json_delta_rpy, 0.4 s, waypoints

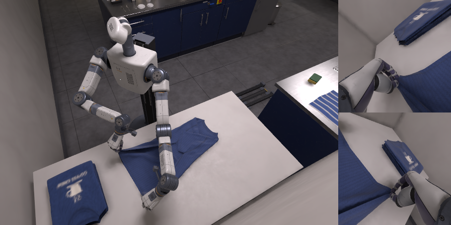R 502 155 93, 0 0 -100, 99 -12 0, 0, tips 16 39 123, 17 54 124, 6 45 63, -10 43 56, -22 42 51. L 672 481 87, 7 -5 -100, -87 49 -9, 0, tips 16 -43 122, 21 -56 125, 5 -55 124, -13 -52 122, -28 -53 109. Base. Camera 790 669 1183, -52 -27 -81, -47 88 0

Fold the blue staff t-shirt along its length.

{"right": {"position": {"x": 6.6, "y": 5.1, "z": 2.0}, "rotation": {"roll": 1.1, "pitch": 0.0, "yaw": 0.5}, "thumb": {"thumb_x": 0.7, "thumb_y": 9.0, "thumb_z": -3.4}, "index": {"index_x": 1.4, "index_y": -8.8, "index_z": -3.3}, "middle": {"middle_x": 0.0, "middle_y": 0.0, "middle_z": -0.1}, "ring": {"ring_x": -0.2, "ring_y": 0.1, "ring_z": -0.2}, "little": {"little_x": 0.4, "little_y": 0.0, "little_z": 0.0}}, "left": {"position": {"x": 0.4, "y": -0.2, "z": 0.1}, "rotation": {"roll": -0.1, "pitch": 0.0, "yaw": 0.0}, "thumb": {"thumb_x": 0.0, "thumb_y": -8.2, "thumb_z": -3.1}, "index": {"index_x": -1.0, "index_y": 5.9, "index_z": -2.4}, "middle": {"middle_x": -0.3, "middle_y": 1.5, "middle_z": -0.6}, "ring": {"ring_x": 0.0, "ring_y": -0.3, "ring_z": 0.0}, "little": {"little_x": 0.1, "little_y": -0.3, "little_z": 0.0}}}
